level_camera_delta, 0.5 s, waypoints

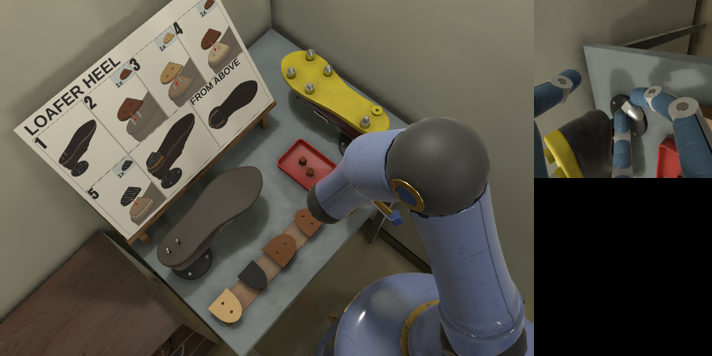R 178 937 407, 47 73 50, -82 57 -7, 43, tips 0 -54 147, 14 9 147, -15 8 147. Base. Camera 1008, -5 92 40, 100 5 0

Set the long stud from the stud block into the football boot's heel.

R485440497465517557485t500500500i493499498m506499497 B500500500
